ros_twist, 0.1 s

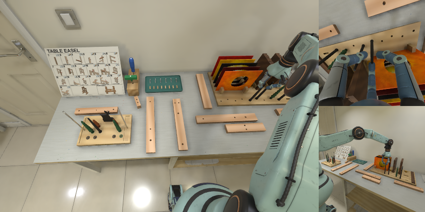R 582 -349 164, 0 0 -100, 64 77 0, 25, tips 0 -20 146, 18 10 146, -18 10 147. Base. Camera 40 213 742, 54 3 -84, 5 -100 0

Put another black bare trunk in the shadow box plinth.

twist: {linear: {x: 0.000, y: 0.000, z: 0.000}, angular: {x: 0.00, y: 0.00, z: 0.00}}
gripper: {position: 0.022}
thumb: {thumb_x: 0.000, thumb_y: 0.025, thumb_z: -0.001}
index: {index_x: -0.020, index_y: -0.014, index_z: -0.002}
middle: {middle_x: 0.019, middle_y: -0.009, middle_z: -0.010}
cmd_vel: {linear: {x: 0.000, y: 0.000}, angular: {z: 0.00}}
